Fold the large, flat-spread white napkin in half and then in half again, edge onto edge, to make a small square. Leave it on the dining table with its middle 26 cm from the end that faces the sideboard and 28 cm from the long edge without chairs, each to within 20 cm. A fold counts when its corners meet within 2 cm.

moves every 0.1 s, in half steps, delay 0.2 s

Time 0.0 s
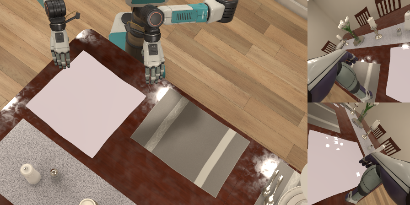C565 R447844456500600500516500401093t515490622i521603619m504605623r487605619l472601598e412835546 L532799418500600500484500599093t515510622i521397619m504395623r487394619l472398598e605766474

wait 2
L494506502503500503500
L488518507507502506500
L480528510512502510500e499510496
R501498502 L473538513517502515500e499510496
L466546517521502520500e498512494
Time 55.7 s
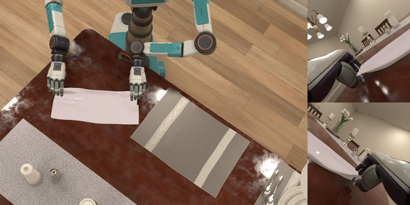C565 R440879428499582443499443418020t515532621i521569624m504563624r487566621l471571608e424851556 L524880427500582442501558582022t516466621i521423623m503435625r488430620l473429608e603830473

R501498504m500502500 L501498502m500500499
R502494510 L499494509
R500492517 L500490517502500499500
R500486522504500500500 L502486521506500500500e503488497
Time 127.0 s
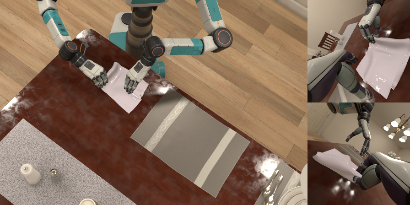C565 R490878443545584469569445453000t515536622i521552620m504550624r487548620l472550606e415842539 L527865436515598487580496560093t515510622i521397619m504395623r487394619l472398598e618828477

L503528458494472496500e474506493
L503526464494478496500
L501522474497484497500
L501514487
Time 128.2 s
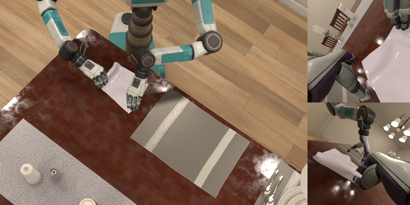C565 R490878443545584469569445453000t515536622i521552620m504550624r487548620l472550606e415842539 L527876421523597488553497585093t515510622i521397619m504395623r487394619l472398598e608833475

L499526498500496500500
L497516499
L498510501
hold
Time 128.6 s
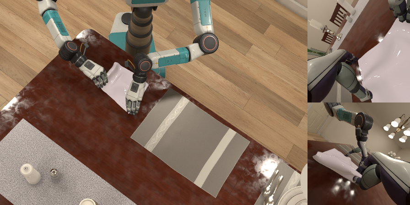C565 R490878443545584469569445453000t515536622i521552620m504550624r487548620l472550606e415842539 L527883420524597490548497588093t515510622i521397619m504395623r487394619l472398598e605837476

hold
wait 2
L503500501t500496500i500503501m500504500r500505500l500502501
L504500505t500495500i500504501m500505500r500506500l500503502
L505500507498500501500t500495500m500505500r500506500
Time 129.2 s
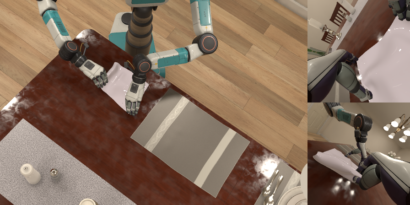C565 R490878443545584469569445453000t515536622i521552620m504550624r487548620l472550606e415842539 L527885420524597490548497588093t515510622i521396619m504395623r487394619l472398598e604838476

L505500507t500495500m500505500r500505500
L505500507t500495500m500504500l500503501
L505502507l500503502
L504502505t501491501i500502501m500503500r500501500l500503502
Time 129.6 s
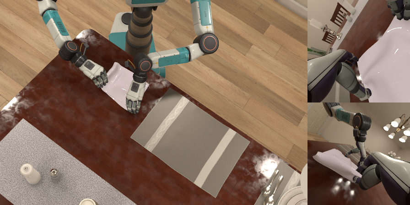C565 R490878443545584469569445453000t515536622i521552620m504550624r487548620l472550606e415842539 L527885421524597489548498588089t515504622i521400620m504401623r488402619l472401600e606838477

L503502503t502473500i500511503m500508501r500502500
Lt503459495i499519503m500513500l500502501
Lt503466495r500504500l500503501
Lt502486496i500511501m500509499r500507500l500506502
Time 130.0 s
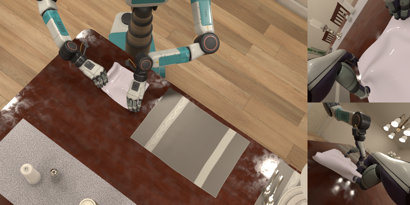C565 R490878443545584469569445453000t515536622i521552620m504550624r487548620l472550606e415842539 L528884422524597489548498588077t514496622i521403621m504406623r488404619l472405602e606838477

Lt499505501i501506501m500506499r500509500l500508503
Lt499511503i501503501r500510500l500509503
Lt499512502i501501500m500501500
Lt500509501i501500500r500505500
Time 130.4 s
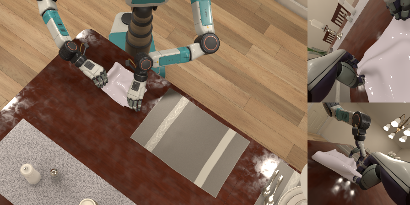C565 R490878443545584469569445453000t515536622i521552620m504550624r487548620l472550606e415842539 L528884422523597488548499588035t516467619i520415623m504419622r488412619l472411604e607838477

Lt500506501r500503500l501503501
Lt500504501r500503500
hold
Lt500503500r500501500
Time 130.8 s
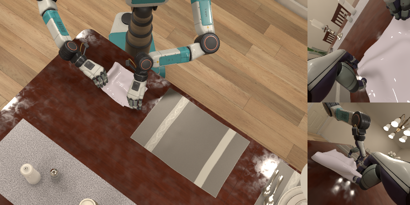C565 R490878443545584469569445453000t515536622i521552620m504550624r487548620l472550606e415842539 L528884422523597488548499588046t516479621i520415623m504420622r488419619l472418606e607838477

L501504502t500506501i501499500m500497501r500497500l500497499
Lt500509501m500494501r500493500l500493498
Lt500509500i501499500m500493500r500492500l500493498
Lt500508500i501499500
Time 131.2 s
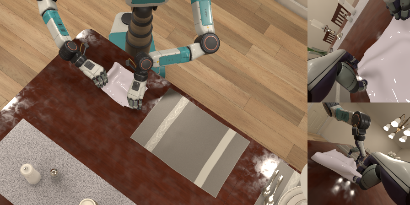C565 R490878443545584469569445453000t515536622i521552620m504550624r487548620l472550606e415842539 L528884422523597488548499588053t515484622i520414623m504419623r488419619l473418606e607838477

Lt500506499
L501504502t500502500i501498500
hold
Lt500499500
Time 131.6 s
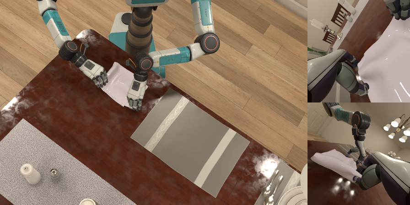C565 R490878443545584469569445453000t515536622i521552620m504550624r487548620l472550606e415842539 L528884422523597489548499588065t515493622i520414623m504413623r488413619l473412605e607838477

Li502499499
Li502499499
Li502499499
hold
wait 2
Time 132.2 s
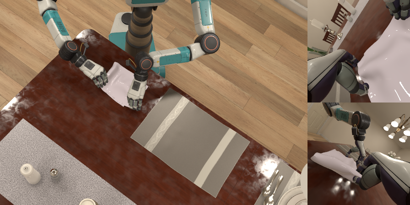C565 R490878443545584469569445453000t515536622i521552620m504550624r487548620l472550606e415842539 L528884422523597488548499588065t515492622i521412623m504413623r488413619l473412605e607838478

hold
L501502504r500499500l500499500
L502502506t500504500i501500501m500496500r500496500l499496499
Lt500507500i500497500m500494500r500493500l499494498
L501504504i500495499
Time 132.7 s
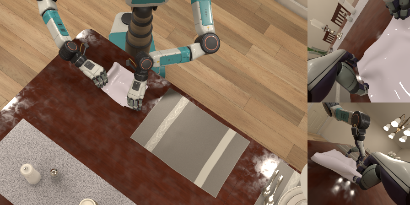C565 R490878443545584469569445453000t515536622i521552620m504550624r487548620l472550606e415842539 L529884422523597489548499588066t515492622i522411622m504413623r488412619l473412604e607838478

L500504506t500503500i501494499r500497500l500498499
Li501495499
L497502503
L493502505t501499500i500496499m500501500r500501500l500498499
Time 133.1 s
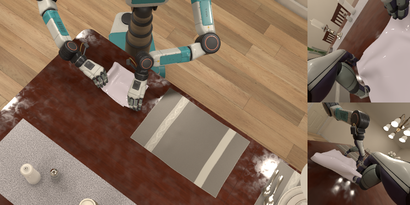C565 R490878443545584469569445453000t515536622i521552620m504550624r487548620l472550606e415842539 L529884423523597489548499588077t514498622i521405621m504407623r488406619l472407603e608839478

L492502507t501490500i500503501m500506500r500505500l500501501
L492502507t501488500i499506501r500507500l500504502e496496495
L491500505t502484500i500509502m500506500l501506503
L491502505t502490500
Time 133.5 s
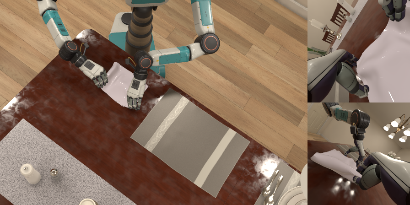C565 R490878443545584469569445453000t515536622i521552620m504550624r487548620l472550606e415842539 L528884424524597489548498588073t513495622i521403621m504411623r488409619l472407603e607839478

L491502505t501495500m500503500r500503500l500504501
L494504507t501501500i500502500r500503500l500503501
L495504504t501503500
Lm500501500r500503500l500503501
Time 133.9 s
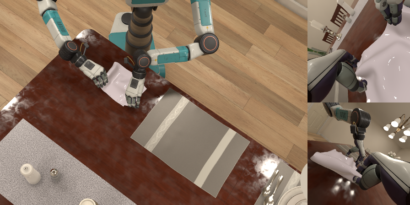C565 R490878443545584469569445453000t515536622i521552620m504550624r487548620l472550606e415842538 L526884425524597489548499588056t514483622i521410623m504415623r488414619l472413605e606838477

Li501502501m500502500r500504500l500503501
Ll500503501
hold
Lr500501500
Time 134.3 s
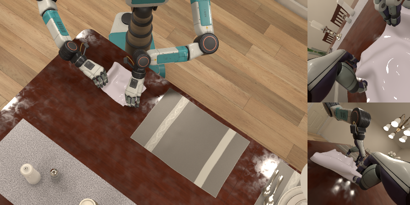C565 R490878443545584469569445453000t515536622i521552620m504550624r487548620l472550606e415842538 L526884425523597489548499588057t515485622i520410622m504417623r488418619l472417606e606838477

hold
Lt500501500
R500500500t501508497i500499500m500499499r500504500l499504501 Lt500502500
Rt500496499i500511502m500511500r499516501l497513502
Rt500485500i500518502m500526501r500526500l500523502
Rt500481501i500521502r500520500
Ri500515500m500512498r501510499l501514499
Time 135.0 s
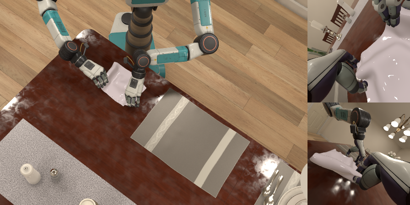C565 R490878443545584469569445453003t515537621i521555621m504553624r487554620l471555607e415842538 L526884425523597489548499588058t515487622i520410623m504418623r488419619l472418606e606838477

Rm500506498r501507499l501509499
Rl501506499
hold
hold
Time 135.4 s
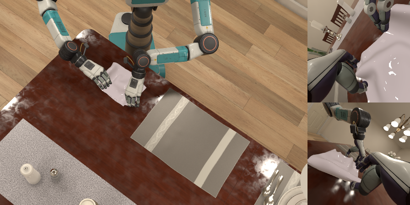C565 R490878443545584469569445453042t515518622i521576623m504575623r487575620l471577607e415842538 L526884425523597489548499588058t515487622i520410623m504418623r488419619l472418606e606838477

hold
R502500499
hold
hold
R500500500
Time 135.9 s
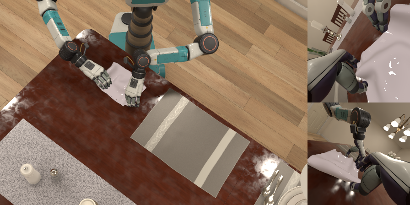C565 R490878443545584469569445453045t515517622i521577623m504578623r488578619l472580607e415842538 L526884425523597489548499588058t515487622i520410623m504418623r488419619l472418606e606838477

hold
R500502500
R497498503
R490492508
R483488513501500504500
R479482512505500509500
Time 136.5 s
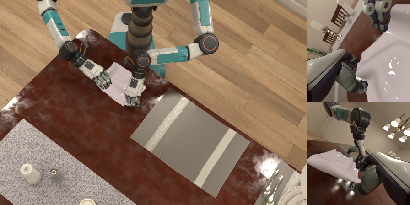C565 R490878443545584470569445453045t515517622i521577623m504578623r488578619l472580607e415842539 L526884425523597489548499588058t515487622i520410623m504418623r488419619l472418606e606838477

R483476511509500512500
R488468509509500513500
R491460504514500518500
R493454498518498523500
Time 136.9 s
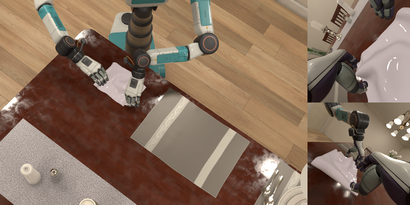C565 R486874446539588473573453451045t515517622i521577623m504578623r488578619l472580607e411834540 L526884425523597489548499588058t515487622i520410623m504418623r488419619l472418606e606838477

R498454494518498525500e480418448
R501460491516500526500e489428444
R502472493513500523500
R501482497510500515500
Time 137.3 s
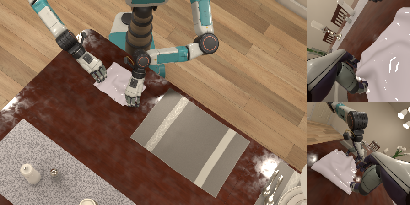C565 R484864446523596485580472446045t515518622i521577623m504578623r488578619l472580607e406817531 L526884425523597489548499588058t515487622i520410623m504418623r488419619l472418606e606838477

R499490498505502509500
hold
hold
L501500502
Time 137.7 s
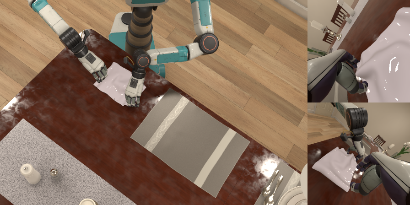C565 R483861445513599491582484444045t515518622i521577623m504578623r488578619l472580607e405808523 L526884425523597489548499588058t515487622i520410623m504418623r488419619l472418606e606838477

L503498501t500503501i501499500m500497501r500497501l500497499
L504494499t500512501i501493498m500488501r500489502l500489496
L505490496t500520500i501488497m500480500r500481501l500485494
L507486497t501518499i500488497m500482499r500482500
L510486498r500489499l500492496
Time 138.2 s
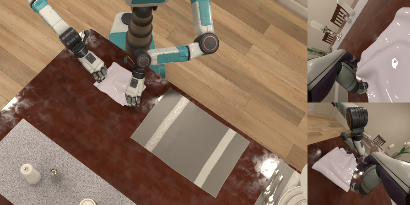C565 R483861445513599491582484444045t515518622i521577623m504578623r488578619l472580607e405808523 L526884425524597489548498588066t514492623i521408622m504413624r488415621l472414605e606838477

L511484500r500494498l500495497
L510482503
L508482503
L507484506r500499500
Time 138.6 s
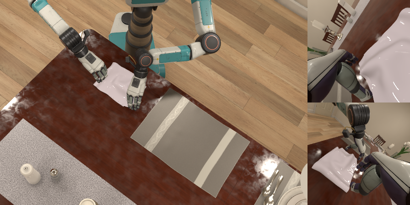C565 R483861445513599491582484444045t515518622i521577623m504578623r488578619l472580607e405808523 L528881425523597489548498588093t515509622i521397619m504395623r488397620l472400599e608837477

L505486507
L504488505
L503492503
L501496504
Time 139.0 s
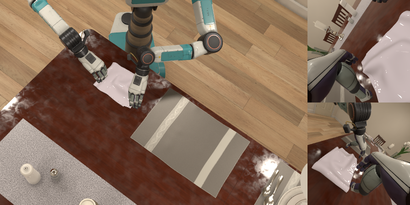C565 R483861445513599491582484444045t515518622i521577623m504578623r488578619l472580607e405808523 L530877426523597489548498588093t515510622i521396619m504395623r488394619l472399599e610835477

hold
hold
hold
L495498504498504507500
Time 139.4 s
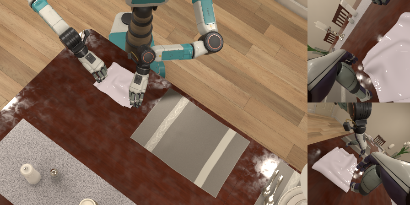C565 R483861445513599491582484444045t515518622i521577623m504578623r488578619l472580607e405808523 L530876427524597489548498588093t515510622i521396619m504395623r488394619l472399599e610835477

L490496508497508514500
L488498509497510520500
L490502508497512527500
L494510507496514529500
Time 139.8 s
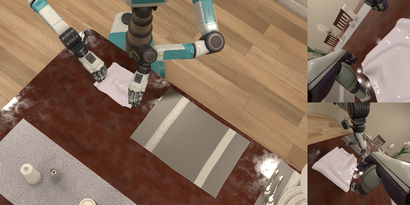C565 R483861445513599491582484444045t515518622i521577623m504578623r488578619l472580607e405808523 L529876427518598487551502586093t515510622i521396619m504395623r488394619l472399599e612836478

L500516504496514527500
L501518504498510522500
L503516501498506516500
L503512501499504509500
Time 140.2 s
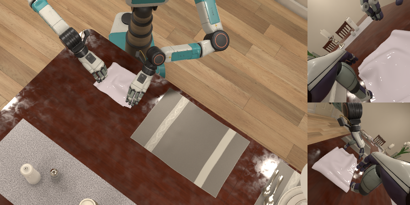C565 R483861445513599491582484444045t515518622i521577623m504578623r488578619l472580607e405808523 L526879429495599484558516580093t515510622i521396619m504395623r488394619l472399599e620842484

L502506499500502504500e510498503
L500502500
hold
hold
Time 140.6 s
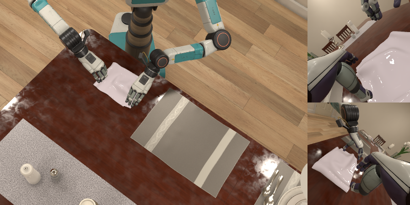C565 R483861445513599491582484444045t515517622i521577623m504578623r488578619l472580607e405808523 L526881428488598483559521578093t515510622i521396619m504395623r488394619l472399599e623843487

hold
L500502500
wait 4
L501502502t499500501
hold
hold
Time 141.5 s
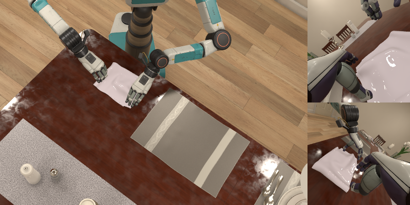C565 R483861445513599491582484444045t515518622i521577623m504578623r488578619l472580607e405809523 L526881429488598484559520578093t515510622i521396619m504395623r488394619l472399599e623843487

hold
Lt500501499
hold
L503502503
L505500507t500501500
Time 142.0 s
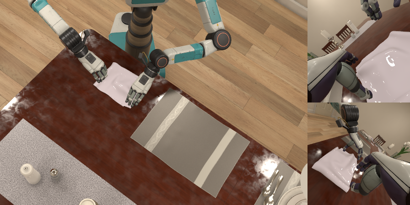C565 R483861445513599491582484444045t515518622i521577623m504578623r488578619l472580607e405809523 L526881429488598484559520578093t515509622i521396619m504395623r488394619l472399599e623843487

L505500509t500502500
L506500510
L505500513
L505500513
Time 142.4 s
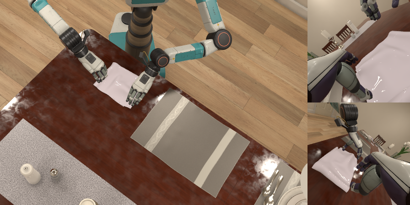C565 R483861445513599491582484444045t515518622i521577623m504578623r488578619l472580607e405809523 L527881430488598484559520578093t515510622i521396619m504395623r488394619l472399599e624844488

L506502510
L506500510
L504500509t501501499
L503502507
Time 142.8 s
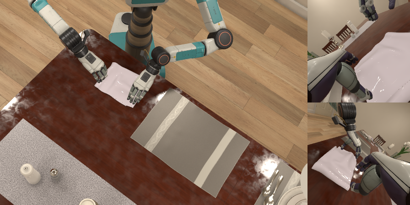C565 R483861445513599491582484444045t515518622i521577623m504578623r488578619l472580607e405809523 L528881433488598483559520578093t514510622i521396619m504395623r488394619l472399599e626844489

L502500506
L501500504t501501500
hold
hold
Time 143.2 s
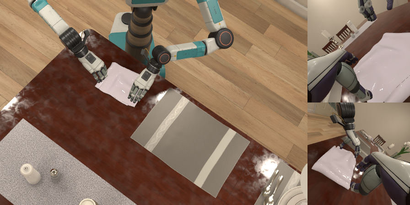C565 R483861445513599491582484444045t515518622i521577623m504578623r488578619l472580607e405809523 L529881434488598484559520578093t515510621i521396619m504395623r488394619l472399599e627844490

L498500501
L494500502
L493500505
L493500505
L493500505t501500500
L491500505
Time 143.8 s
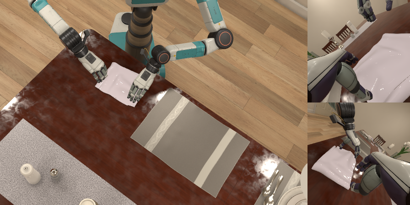C565 R483861445513599491582484444045t515518622i521577623m504578623r488578619l472580607e405809523 L528881434488598484559520578093t515511622i521396619m504395623r488394619l472399599e626845490

L493500505t502499500
L494500502
L496500501
hold
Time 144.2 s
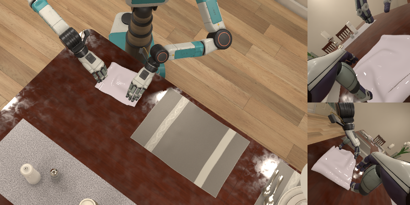C565 R483861445513599491582484444045t515518622i521577623m504578623r488578619l472580607e405809523 L527881435488598484559520578093t515511622i521396619m504395623r488394619l472399599e625845490

hold
Lt501500501
L500494500
L503482497
L505472490499504503500t500499500
L504466483498514505500t499500500
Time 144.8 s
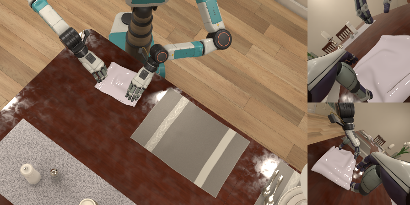C565 R483861445513599491582484444045t515518622i521577623m504578623r488578619l472580607e405809523 L526881436488598484559520578093t516510622i521396619m504395623r488394619l472399599e625845490

L505466479498522505500
L503468473498528507500
L499474470498532507500
L499478464497534508500e511448479
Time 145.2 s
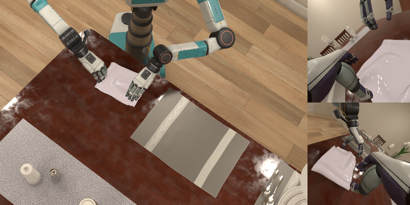C565 R483861445513599491582484444045t515518622i521577623m504578623r488578619l472580607e405809523 L527874432484597484565523572093t515510622i521396619m504395623r488394619l472399599e628840488

L498480462497534510500
L498484460497532510500
L494488457497532508500
L494492457497532508500
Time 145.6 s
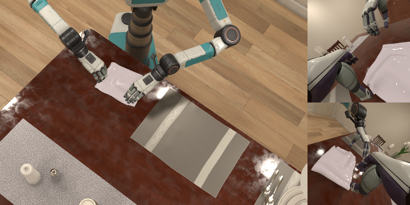C565 R483861445513599491582484444045t515518622i521577623m504578623r488578619l472580607e405809523 L526869425475596487580528553093t515510622i521396619m504395623r488394619l472399599e629829483

L492494458497532510500
L494502462497532510500
L492502462497532508500
L493506464497534508500
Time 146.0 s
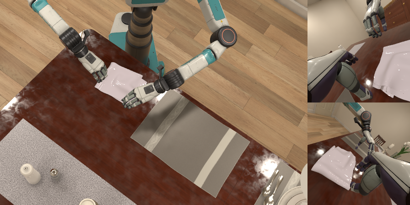C565 R483861445513599491582484444045t515518622i521577623m504578623r488578619l472580607e405809523 L525867415466594493589534531093t515510622i521396619m504395623r488394619l472399599e623829479

L492508469497534508500
L494512472497532508500
L496512478497530508500
L499512485496524506500
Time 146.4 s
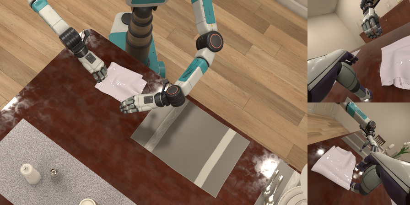C565 R483861445513599491582484444045t515518622i521577623m504578623r488578619l472580607e405809523 L523869407459591501591541507093t515510622i521396619m504395623r488394619l472399599e606832474

L501512491497520503500
L500508494498514501500
L499504498498506501500
hold
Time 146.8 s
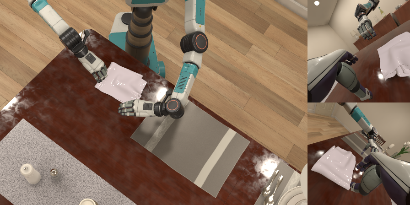C565 R483861445513599491582484444045t515518622i521577623m504578623r488578619l472580607e405809523 L522871404454589507588546488093t515510622i521396619m504395623r488394619l472399599e586826470

hold
hold
hold
R511500502502506499500 L509496496501496497500t500499499i500501500m500502500r500501500l500501500
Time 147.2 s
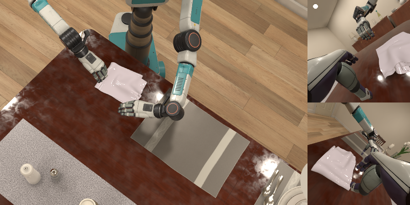C565 R484861445513599491582484444045t515518622i521577623m504578623r488578619l472580607e405809523 L522872404454588508587547485093t515510622i521396619m504395623r488394619l472399599e580823469

R523500504503512501500t500496500i500504500m500504500r500504500l500504499 L520492501501490497500t500495499i500504501m500505500r500505500l500503502e579526506
R532500505503520503500t500493500i500507500m500507500r500507500l500507498 L530488506501486497500t500492500i500507502m500508500r500508500l500505503e610532513
R540498504503526501500t500490500i500510500m500510500r500510500l500509498 L538488509501482497500t500490500i500509502m500510500r500510500l500507503e604526520
R540500504504530500500t500489500i500510500m500510500r500510500l500508497 L541486506501478497500t500490500i500507502m500511500r500510500l500507503
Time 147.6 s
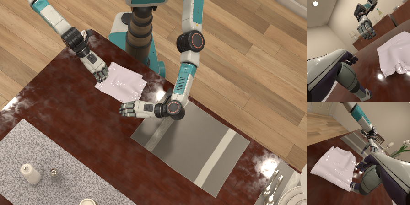C565 R486862445512599491579485441047t515517622i521578623m504579623r488579619l472581607e405807521 L524871403455589507589545489093t515508622i521398619m504397623r488396620l472400599e588826469

R538504505504534500500t500489500i500511499m500511500r500511500l500508497 L545486506503476497500t500490500i500506502m500511500r500510500l500507503
R537506503503534501500t500489500i500510498m500511500r500509500l500508497 L547488505503476497500t500496500i500507501m500505500r500504500l500504502
R535506502503534501500t500489500i500510498m500511500r500508500l500508496 L545486504500476496500t499497500i500508501m500504500r500503500l500505502
R530506501504536500500t500490500i500509498m500510500r500508500l500508496 L545488504500476496500r500503500l500502501
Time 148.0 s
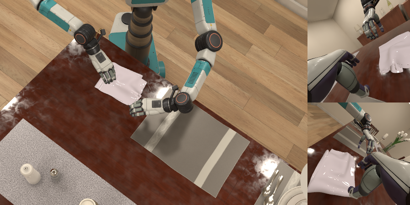C565 R494862446509599492564488424073t515504622i521591622m504591623r488592620l472591603e407798511 L533868405458591501591542504072t516496622i521407622m504411623r488410620l472409603e609830474

R529508502504536500500 L545490506503476497500t500498500i500502500l500502501
R524512501504534500500e545468427 L545492506503476497500t500497500e559486525
R522514500504534500500r500502500e553466426 L545492506502478495500t500494500i500504500m500503500
R519516499505534502500r500502500e559468426 L545492504500478496500t500501500i500500501m500501500
